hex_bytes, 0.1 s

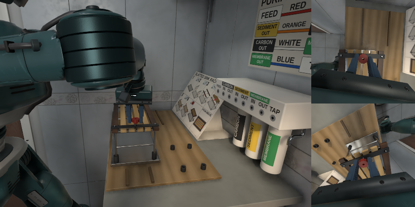R -63 248 590, 0 97 24, -100 0 -2, 27. L -109 234 843, 0 94 35, 100 0 1, 27. Base. Camera 432, 1 31 95, 100 -3 0

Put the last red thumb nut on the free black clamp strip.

800800800800800800FFF7FE7FF817800800800FFF800800800
